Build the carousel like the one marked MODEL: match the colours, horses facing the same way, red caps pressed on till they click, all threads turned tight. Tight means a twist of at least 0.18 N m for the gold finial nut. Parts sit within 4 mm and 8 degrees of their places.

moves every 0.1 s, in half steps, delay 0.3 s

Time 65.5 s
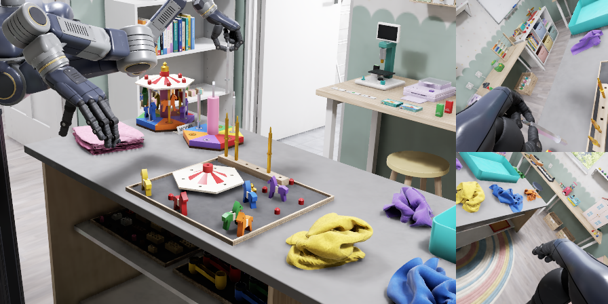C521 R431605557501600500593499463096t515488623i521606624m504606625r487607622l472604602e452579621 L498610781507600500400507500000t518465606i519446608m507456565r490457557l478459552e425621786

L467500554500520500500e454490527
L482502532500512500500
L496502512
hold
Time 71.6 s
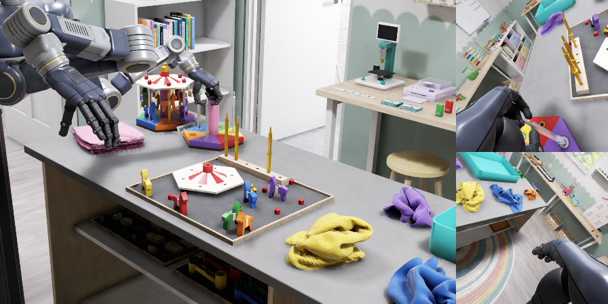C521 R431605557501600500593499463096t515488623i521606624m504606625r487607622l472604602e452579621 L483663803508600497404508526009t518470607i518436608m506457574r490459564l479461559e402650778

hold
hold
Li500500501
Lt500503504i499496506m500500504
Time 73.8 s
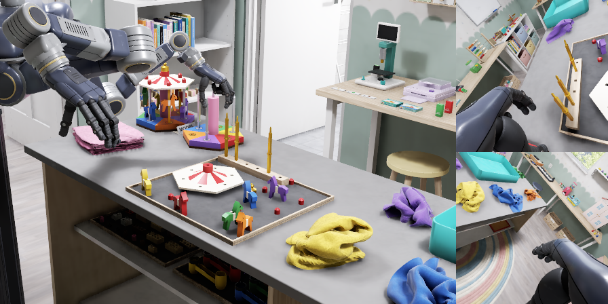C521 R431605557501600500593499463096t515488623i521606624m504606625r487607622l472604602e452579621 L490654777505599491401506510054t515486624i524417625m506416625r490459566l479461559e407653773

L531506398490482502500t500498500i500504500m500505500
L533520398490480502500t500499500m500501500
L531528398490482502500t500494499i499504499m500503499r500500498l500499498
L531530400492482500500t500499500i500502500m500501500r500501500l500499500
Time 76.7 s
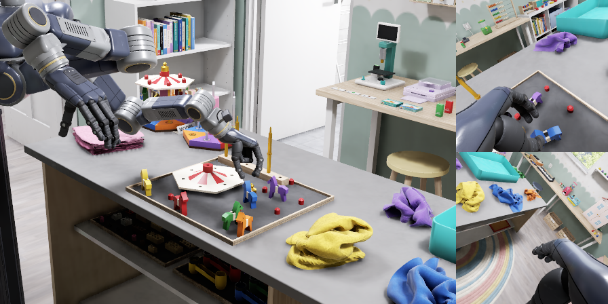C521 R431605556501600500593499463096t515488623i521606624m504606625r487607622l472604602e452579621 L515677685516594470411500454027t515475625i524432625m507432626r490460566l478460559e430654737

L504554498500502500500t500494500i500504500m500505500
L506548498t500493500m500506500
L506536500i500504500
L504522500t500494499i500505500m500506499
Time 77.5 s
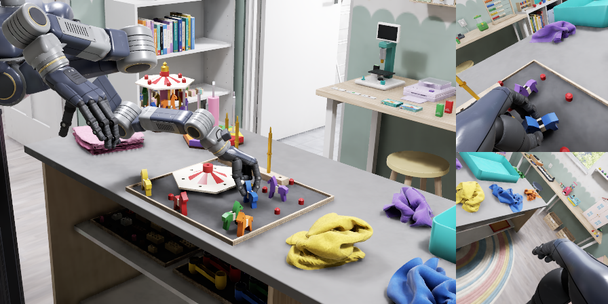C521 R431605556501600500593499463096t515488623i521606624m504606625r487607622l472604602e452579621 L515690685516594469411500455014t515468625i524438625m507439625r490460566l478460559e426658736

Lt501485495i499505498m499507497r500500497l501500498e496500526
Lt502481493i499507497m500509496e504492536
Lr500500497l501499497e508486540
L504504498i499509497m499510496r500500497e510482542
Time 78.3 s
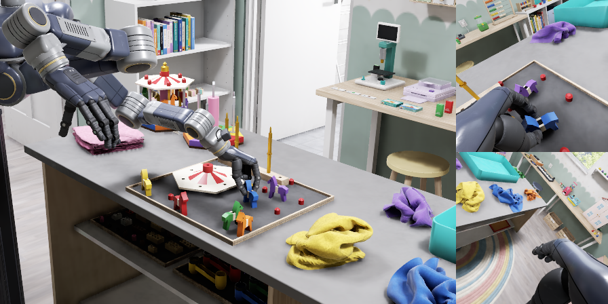C521 R431605556501600500593499463096t515488623i521606624m504606625r487607622l472604602e452579621 L515690685516594469411500455011t515466624i524439625m506440625r490460562l479460556e431652744

Le518462538
Lr500499497l500499498e510474530
hold
L506504500
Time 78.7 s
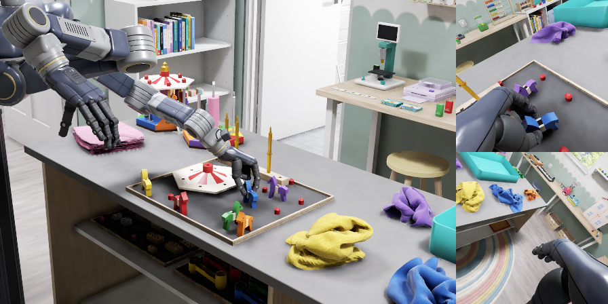C521 R431606556501600500593499463096t515488623i521606624m504606625r487607622l472604602e452579621 L515690685516594469411500455011t515466624i524440625m506441625r490460559l479460554e438644749

Li498508498r500499499l500499498
hold
hold
Li499508497r499498499
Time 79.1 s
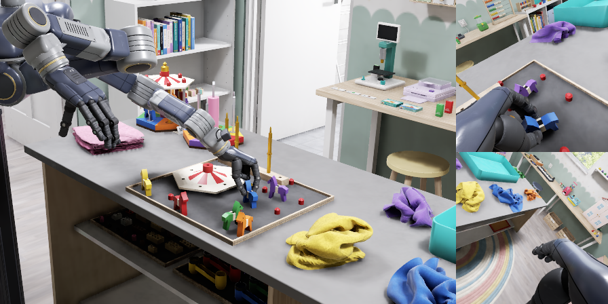C521 R431605556501600500593499463096t515488623i521606624m504606625r487607622l472604602e452579621 L515690685516594469411500455011t515466624i524440625m506441625r490459557l478459552e440640751

hold
hold
hold
L504486500
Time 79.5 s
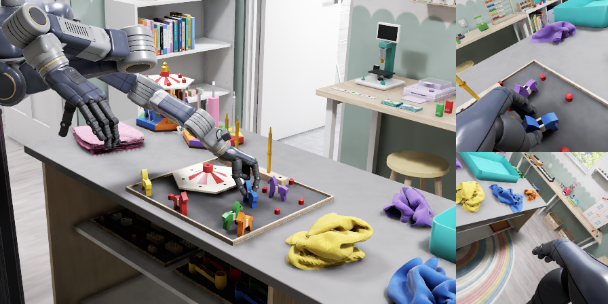C521 R431605556501600500593499463096t515488623i521606624m504606625r487607622l472604602e452579621 L515690685516594469411500455011t515466624i523440625m506441625r490457556l478458551e440640751

L504462500
L502438506500498502500e504478528
L500420514500494500500e506470532
L492426540500486500500e494480542
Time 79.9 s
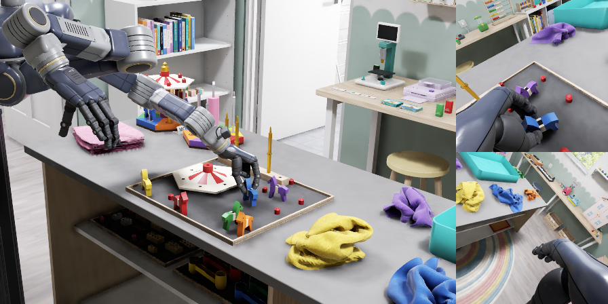C521 R431605556501600500593499463096t515488623i521606624m504606625r487607622l472604602e452579621 L515687685516594469411500455011t515466624i524440625m506441625r490457555l478458550e440640751

L483442570500474500500e481490554
L479456588500468500500
L475464594500466502500
L475468596500464502500e463502554
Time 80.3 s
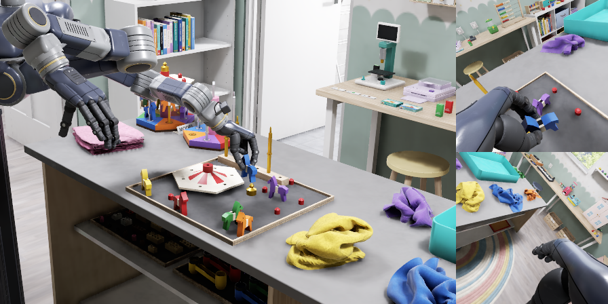C521 R431606556501600500593499463096t515488623i521606624m504606625r487607622l472604602e452579621 L513671692519594471415500447011t515466624i524440625m506441625r490457555l478458550e442634756

L475470596500464500500e463498552
L475470594500464500500e463498550
L475468594500464500500e465496546
L475468596500464500500e464496544
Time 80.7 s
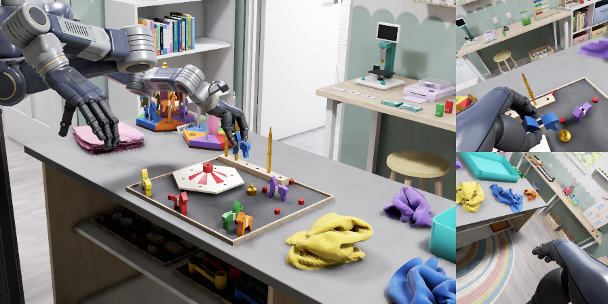C521 R431605556501600500593499463096t515488623i521606624m504606625r487607622l472604602e452579621 L507661713526594476432500427011t515466624i524440625m506441625r490457555l478458550e436634766

L475468596500464502500e464496542
L477468594502464502500e466492540
L477468594502464500500e464490538
L477468594500464500500e462490538
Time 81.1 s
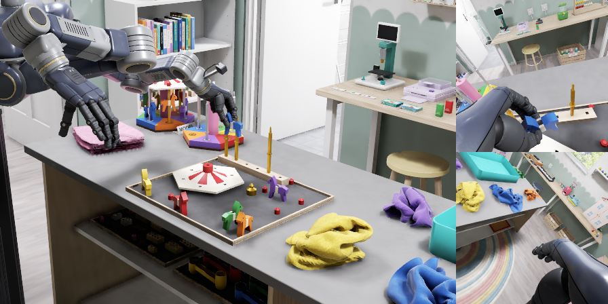C521 R431605556501600500593499463096t515488623i521606624m504606625r487607622l472604602e452579621 L500653734532593484454500411011t515466624i524440625m506441625r490457555l478458550e430634774

L475470594500464500500e462488540
L475472596502464500500e459462554
L477474596502464500500e453434565
L477474596500464502500e447426563
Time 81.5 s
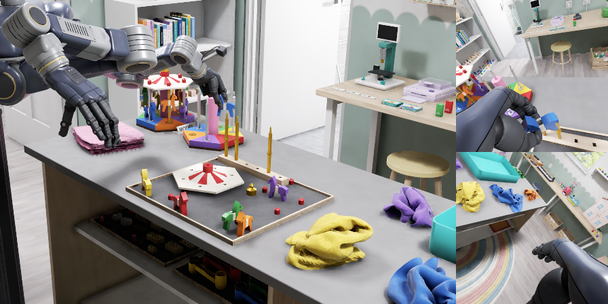C521 R431605556501600500593499463096t515488623i521606624m504606625r487607622l472604602e452579621 L494645756535593493481500402011t515466624i524440625m506441625r490457555l478458550e425631781

L475474594500464502500e445432553
L475474596500462500500e441438547
L477476596500464500500t500483495e442448539
L477482596500464500500e440446535
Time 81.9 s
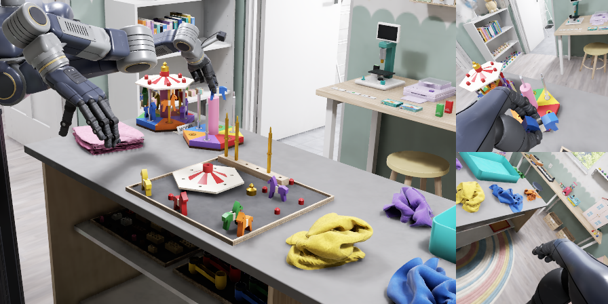C521 R431605557501600500593499463096t515488623i521606624m504606625r487607622l472604602e452579621 L487639778536593504509501400011t515466624i524440625m506441625r490457555l478458550e419620791

L477490596500464500500e436438533
L477496596500464500500e436430529
L477500596500464500500e442428521
L479504594502464500500e446432515
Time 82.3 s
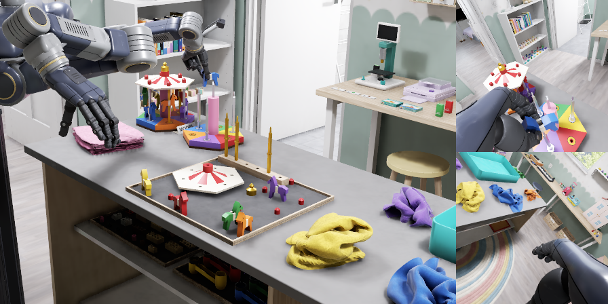C521 R431605557501600500593499463096t515488623i521606624m504606625r487607622l472604602e452579621 L480634800533593514537501407011t514466625i524440625m506441625r490457555l478458550e412607797

L479506590502466500500e454452511
L483506574500472500500
L489504554500480500500
L498502530500490500500
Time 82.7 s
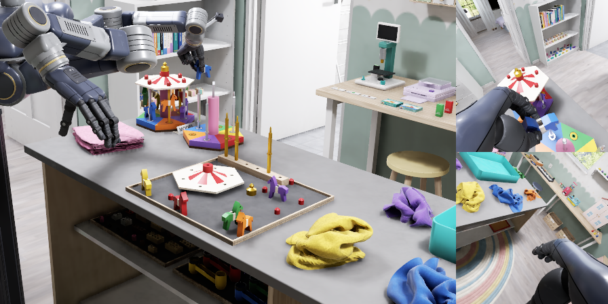C521 R431605557501600500593499463096t515488623i521606624m504606625r487607622l472604602e452579621 L474633822528593524561502421011t514466625i524440625m506441625r490457555l478458550e407593800

L502502510500496500500
hold
hold
L506502500
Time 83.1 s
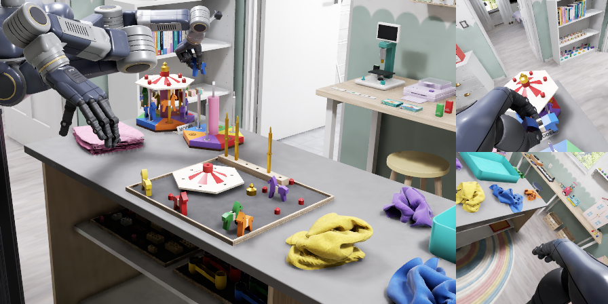C521 R431605557501600500593499463096t515488623i521606624m504606625r487607622l472604602e452579621 L471634832525593526571501429011t514466625i524440625m506441625r490457555l478458550e406592800

hold
L506512500
L506532500
L508548500
L508554500e460516514
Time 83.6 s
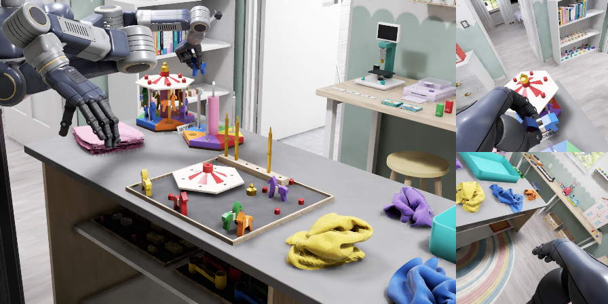C521 R431605557501600500593499463096t515488623i521606624m504606625r487607622l472604602e452579621 L471634832525593527571501429011t514466625i524440625m506441625r490457555l478458550e407592800

L508556500e462514514
L506558500e464516512
L504556500e462520512
L504548500t502483494e462516512
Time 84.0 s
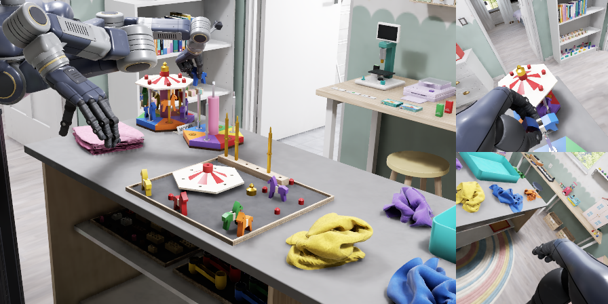C521 R431605557501600500593499463096t515488623i521606624m504606625r487607622l472604602e452579621 L471644832525593527571501429011t514466625i524440625m506441625r490457555l478458550e407597800

L504548500e462514512
L506560500e466522510
L506570500e462524510
L506574500e466526508
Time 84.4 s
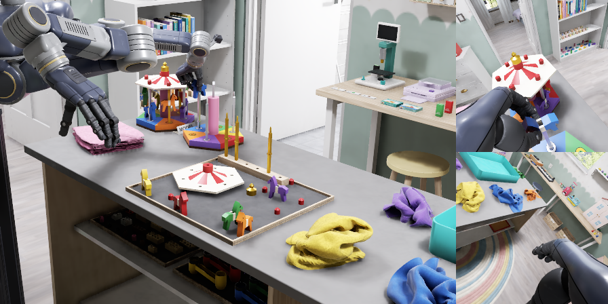C521 R431605557501600500593499463096t515488623i521606624m504606625r487607622l472604602e452579621 L471656832525593527571501429011t515466625i524440625m506441625r490457555l478458550e407602800

L504574502e468530506
L504570502e468526506
L504564500e466518508
L506548500
